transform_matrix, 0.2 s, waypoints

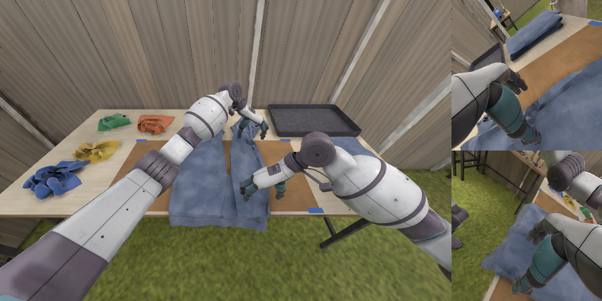R 494 -136 879, 0 0 -100, 0 100 0, 100, tips 21 -2 154, 30 118 155, 6 118 154. L 838 -135 884, 0 1 -100, 0 100 1, 99, tips 21 2 153, 30 -117 155, 6 -118 154. Base. Head 0 45. Camera 218 0 1391, 71 0 -71, 0 -100 0
right matrix: -1.000 0.003 0.000 0.494 0.003 1.000 -0.003 -0.136 0.000 -0.003 -1.000 0.879; gripper: 0.100; thumb: 0.021 -0.002 0.154; index: 0.030 0.118 0.155; middle: 0.006 0.118 0.154
left matrix: -1.000 -0.004 0.002 0.838 -0.004 1.000 0.006 -0.135 -0.002 0.006 -1.000 0.884; gripper: 0.099; thumb: 0.021 0.002 0.153; index: 0.030 -0.117 0.155; middle: 0.006 -0.118 0.154
base: 0.000 0.000 0.000
head: -0.001 0.785

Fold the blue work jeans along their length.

right matrix: -1.000 0.003 0.000 0.494 0.003 1.000 -0.003 -0.135 0.000 -0.003 -1.000 0.878; thumb: 0.021 -0.003 0.154
left matrix: -1.000 -0.004 0.001 0.838 -0.004 1.000 0.007 -0.134 -0.001 0.007 -1.000 0.883; index: 0.031 -0.118 0.154
head: -0.001 0.784
